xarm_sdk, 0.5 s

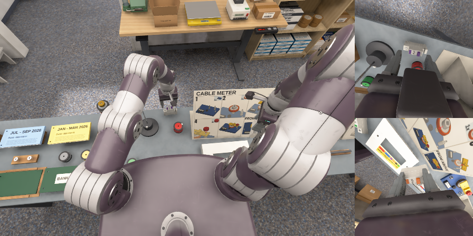R 278 -363 281, 0 0 -100, 88 -47 0, 44. L 510 2 110, -1 1 -100, 8 -100 -1, 63. Base. Camera 7 -7 904, 46 -4 -89, -8 -100 0
right.set_servo_cartesian([277.5, -363.4, 281.4, -179.9, 0.0, 61.8])
right.set_gripper_position(401)
left.set_servo_cartesian([510.5, 1.8, 110.1, -179.6, 0.6, 4.4])
left.set_gripper_position(569)
base.move(0.0, 0.0, 0.0)

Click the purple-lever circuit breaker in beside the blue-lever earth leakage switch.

right.set_servo_cartesian([277.6, -363.5, 281.6, -179.9, 0.0, 61.8])
right.set_gripper_position(310)
left.set_servo_cartesian([511.8, 2.1, 107.9, -180.0, 0.1, 4.3])
left.set_gripper_position(533)
